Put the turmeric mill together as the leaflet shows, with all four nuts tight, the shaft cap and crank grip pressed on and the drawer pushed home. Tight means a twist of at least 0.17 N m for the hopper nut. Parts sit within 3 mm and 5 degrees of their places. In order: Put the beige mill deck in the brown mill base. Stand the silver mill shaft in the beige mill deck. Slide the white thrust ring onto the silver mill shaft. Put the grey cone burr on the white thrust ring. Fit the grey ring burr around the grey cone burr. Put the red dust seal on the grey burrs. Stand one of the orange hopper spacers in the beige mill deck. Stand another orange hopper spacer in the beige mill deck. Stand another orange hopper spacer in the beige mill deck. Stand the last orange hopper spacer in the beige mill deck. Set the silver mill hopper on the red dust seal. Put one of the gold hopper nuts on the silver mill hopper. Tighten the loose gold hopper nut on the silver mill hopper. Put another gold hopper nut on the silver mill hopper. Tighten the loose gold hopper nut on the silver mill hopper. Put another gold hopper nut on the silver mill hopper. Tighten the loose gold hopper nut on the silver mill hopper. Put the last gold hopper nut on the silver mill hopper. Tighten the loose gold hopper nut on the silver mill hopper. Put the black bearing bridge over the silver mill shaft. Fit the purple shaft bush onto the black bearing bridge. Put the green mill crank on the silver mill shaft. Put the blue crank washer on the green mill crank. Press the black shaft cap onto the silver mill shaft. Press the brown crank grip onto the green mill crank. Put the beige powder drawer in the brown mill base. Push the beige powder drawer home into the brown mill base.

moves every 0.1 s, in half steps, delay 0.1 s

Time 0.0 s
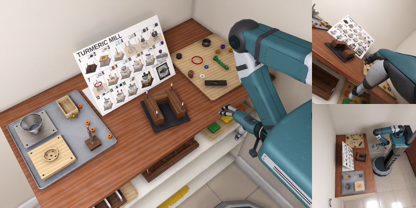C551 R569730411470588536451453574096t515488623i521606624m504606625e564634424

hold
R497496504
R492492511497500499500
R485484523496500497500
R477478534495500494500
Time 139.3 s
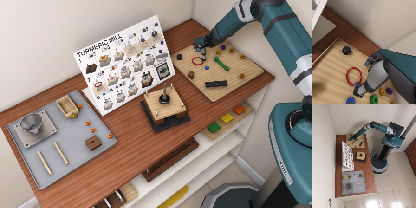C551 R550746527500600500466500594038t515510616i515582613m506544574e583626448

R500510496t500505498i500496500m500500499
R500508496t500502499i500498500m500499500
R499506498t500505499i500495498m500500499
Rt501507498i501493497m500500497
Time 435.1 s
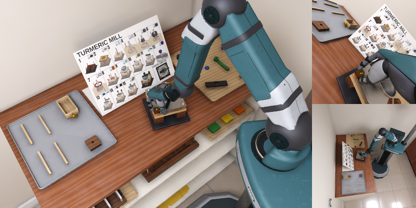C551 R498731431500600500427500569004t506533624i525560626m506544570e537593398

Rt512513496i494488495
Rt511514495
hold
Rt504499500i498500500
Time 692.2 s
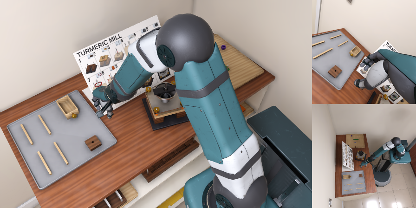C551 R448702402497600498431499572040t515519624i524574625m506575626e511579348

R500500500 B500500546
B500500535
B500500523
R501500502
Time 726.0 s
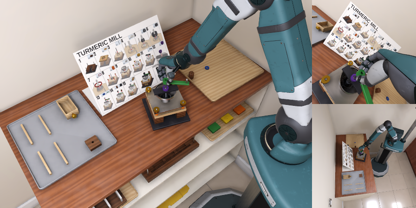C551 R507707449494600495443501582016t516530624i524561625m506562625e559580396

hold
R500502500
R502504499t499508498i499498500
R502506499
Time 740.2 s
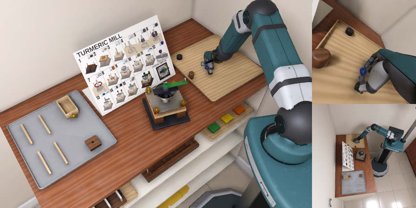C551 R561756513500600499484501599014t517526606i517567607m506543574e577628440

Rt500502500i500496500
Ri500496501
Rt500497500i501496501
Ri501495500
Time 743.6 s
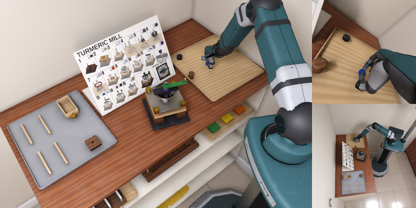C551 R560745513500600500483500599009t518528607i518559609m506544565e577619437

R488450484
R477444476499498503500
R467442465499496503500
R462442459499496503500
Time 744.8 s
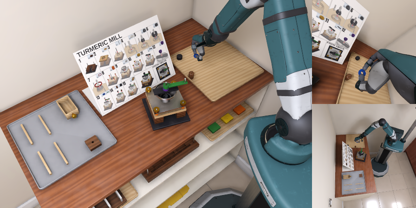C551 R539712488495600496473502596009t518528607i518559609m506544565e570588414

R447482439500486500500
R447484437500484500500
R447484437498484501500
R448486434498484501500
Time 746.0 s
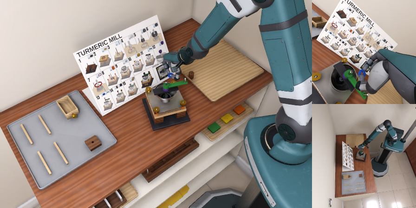C551 R510707453497600495444502583009t517527607i518558608m506544565e561580397

R481514480500494500500
R487512487
R493508495
R498504496
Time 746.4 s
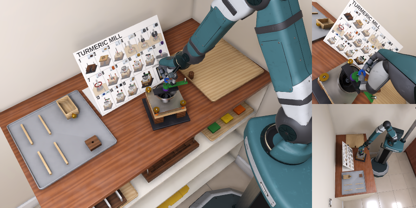C551 R508710450497600495442502581009t517527607i518558608m506544565e558581397

R499502498500500500500
hold
hold
hold
R500500500497504504500
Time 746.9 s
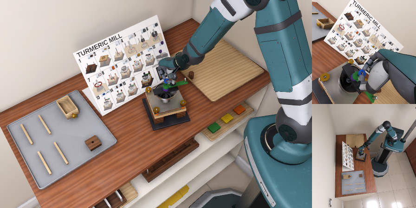C551 R507710450497600495442502581009t517527607i518558608m506544565e558581398

R500502500496510506500
R501504502495516509500
R501504502495518512500
R501502502495518512500
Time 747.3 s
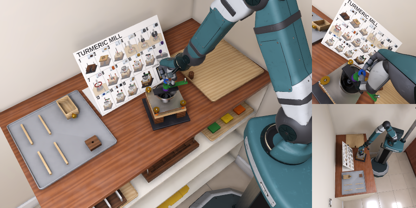C551 R507711450490599492450502587009t517527607i518558608m506544565e558582398

R503502501495518512500
R501504502495516512500
R501504502495514509500
hold
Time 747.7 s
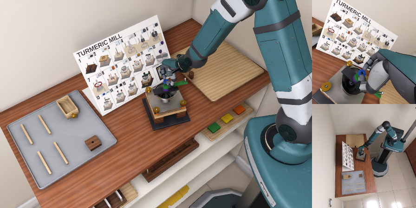C551 R507711450481598490461502592009t517527607i518558608m506544565e558582399

Rt500502498
hold
hold
hold
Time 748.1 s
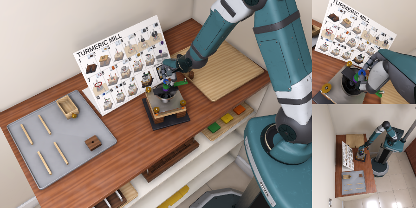C551 R507711450480598490461502592009t517527607i518558608m506544565e558582399

R502500499
hold
R500502500
hold
R500502500
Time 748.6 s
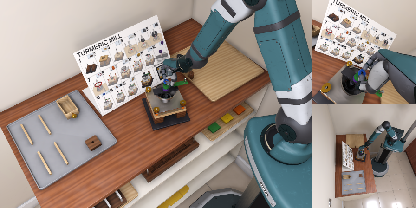C551 R507712450480598490461502592009t517527607i518558608m506544565e558582399

R500502500
R502504499
hold
hold
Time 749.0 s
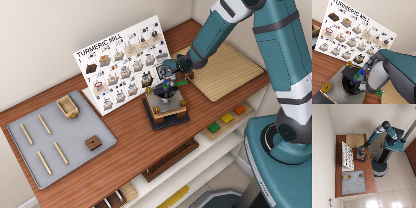C551 R507712450481598490461502592009t517527607i518558608m506544565e558583400

R500502500
hold
R500504500
R500504500
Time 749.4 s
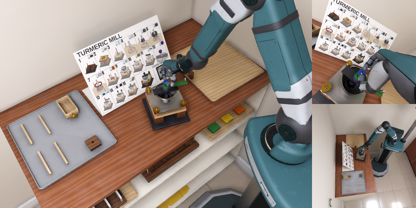C551 R507713450481598490461502592009t517527607i518558608m506544565e557583400

R500504500
R500504500
R500504500
R500504500
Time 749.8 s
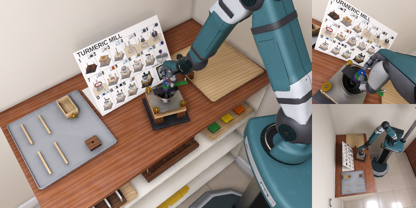C551 R507714450481598490461502592009t517527607i518558608m506544565e557584400

R500504500
R500504500
R500504500
R500504500
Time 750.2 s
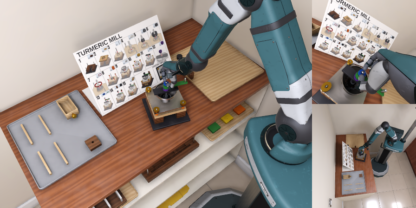C551 R507715450481598490461502592009t517527607i518558608m506544565e556584401

R500504500
R500504500
hold
R500500500
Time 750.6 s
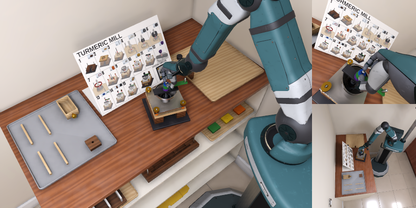C551 R507715450481598490461502592009t517527607i518558608m506544565e556585401

hold
hold
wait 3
Ri501496498
Rt500501499i501498499
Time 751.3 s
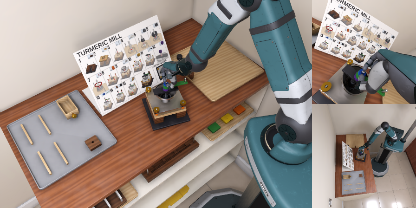C551 R507715450481598490461502592009t517527607i518558608m506544565e556584401

Rt500499500i500501500
Rt500497500i500502500
Rt499495501i499505500
Rt499495500i498511499m500499503
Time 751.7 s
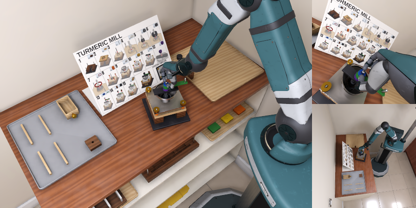C551 R507715450481598490461502592013t517525607i519560608m506544565e556585401

Rt500499500m500499506
Rt500502499i499506499m500500506
Rt501502500i500503500m500500506
R500498500m500500504
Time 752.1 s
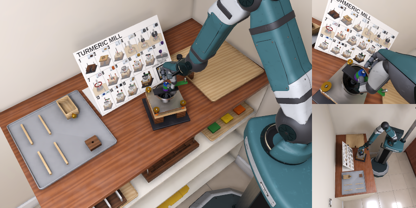C551 R507715450481598490461502592017t517524607i517569607m506544571e556585401

R500494500m500500503
R499486498
R499476498501496497500t500499500i500501500
R500464500505488493500t500498500
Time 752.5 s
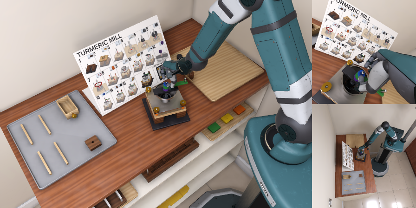C551 R507712450481598490460502592018t517524607i517570608m506544574e557583399

R501458502508482489500
R504458509511478486500t499495500i499504500
R509464518513478485500t499497500i499502500
R514474529511480486500t498492503i498509503
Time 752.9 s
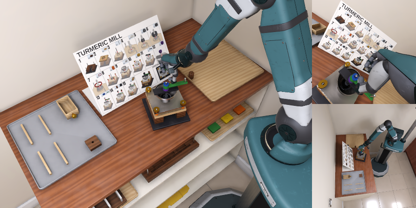C551 R509704452492600496447499585024t517520607i516573608m506544574e562578395

R520484537510484484500
R518492531505490488500i499506502
hold
Rt500499500
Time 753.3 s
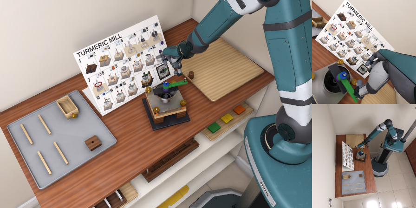C551 R512702458500600499441500581033t515514610i515580610m506544574e563578396

hold
hold
Rt500499501i500501502m500500501
Rt501495507i501507509m499501514
Rt501487513i502517514m499512535
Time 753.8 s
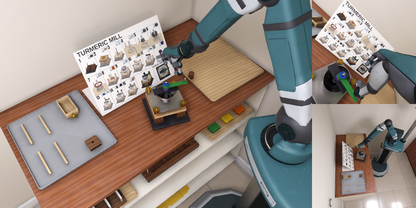C551 R512702458500600500441500581036t515512611i515583614m506543577e563578396

Rt500479513i507521511m499542548
Rt498481507i506514505m501554537
Rt502488501i505505501m501546517
Rt500494499i503502501m501526502
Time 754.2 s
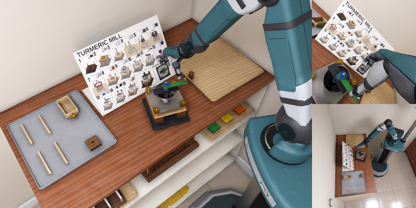C551 R512702458500600500441500581092t515491624i521603625m506592626e563578396

Ri502503499m501514499
Rm500508500
Rt499501500i501500500m500503500
R503500505
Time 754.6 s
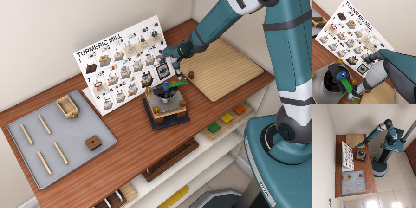C551 R512702458500600500441500581096t516488623i523602625m506606625e563578396

R508500512500502500500t500503501i501501500m500497500
R516502523500506500500t500502501
R524504535500508500500t500503501
R531504549502510499500t500505501i500496500m500495500
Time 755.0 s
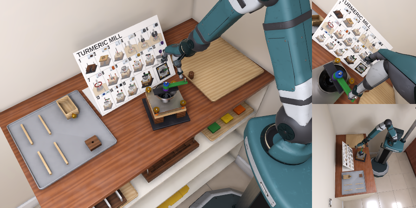C551 R515702463500600500444500583096t515491624i524603625m506603625e564579398

R538504559502514499500t500504501i500499500m500498500
R545506569500516500500t500507502i500498501m500497501
R548508574500516500500t500505500i500494500m500495500
R546510580502514499500t500508499i500489500m500494500
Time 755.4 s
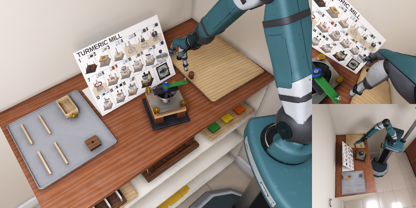C551 R523704477500600500453500588087t516497626i524600626m506599626e566582405

R542516580502514499500t500498500i500501500m500500499
R533526580502512499500t500503500i500501500m500497500
R522536581502510499500t500503499i500496499m500494500
R514544578502508499500t500507499m500488500
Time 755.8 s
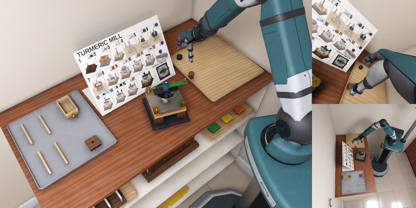C551 R530709494500600500461500592078t516502626i524595626m506594625e567590415

R509548576502506499500t499506499i500492499m500489500
R504550576503506501500t499505500m500498500
R501550575503506501500t500504500m500499500
R501552573t500504500i500495500m500495500
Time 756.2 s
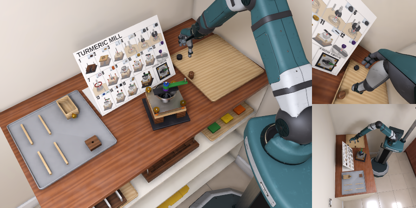C551 R531719510500600500465500594064t515508625i524587625m506587625e566604426

R500552572502504499500t500504500i500495500m500495500
R494552570i500495500m500495500
R489552563t500503500i500495500m500495500
R483550551t500503500i500495500m500495500
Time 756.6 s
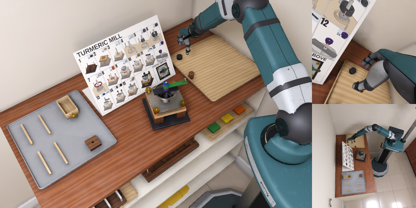C551 R530730525501600500467500594054t515512625i524581625m506580625e565621435

R482546540t500503500i500495500
R483540529t500504500
R488534517t500500499i500499500
R492528511t500505500i500498500m500497500
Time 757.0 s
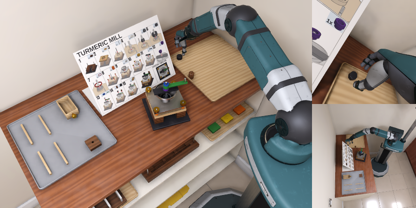C551 R527739531501600500467500594047t515515625i524577625m506577625e563634438

R495520507t500500499i500499500m501500500
Rt500504500i500498500m500498500
Rt500501500i500501500m500501500
R499502498500500500500i500501500m500501500
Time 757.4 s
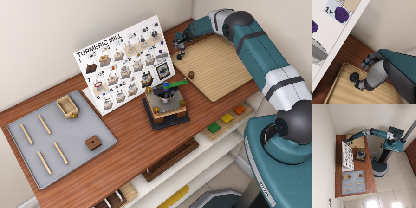C551 R526742532500600501466500594043t515518624i524575625m506575625e563637439

hold
R500500500t500499500
hold
hold
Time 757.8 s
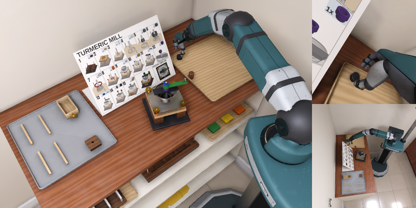C551 R526742532500600500466500594044t515517624i524577625m506577625e563637439

hold
R500498500
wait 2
Rt500501500i500499500m500499500
R499504498t500503500
